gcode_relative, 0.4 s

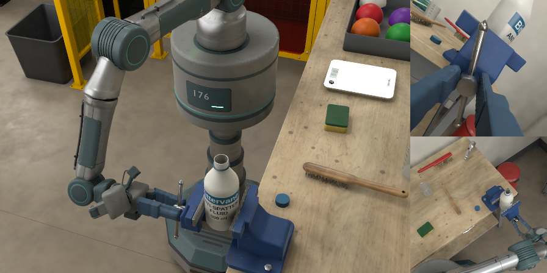R 613 85 52, 0 100 0, 93 0 35, 29. Camera 1278 435 980, -68 -28 -67, -35 94 -3

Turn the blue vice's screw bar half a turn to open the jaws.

G91 G1 X-0.9 Y-0.9 Z-10.0 A0.3 B43.0 C-0.2 S0.1
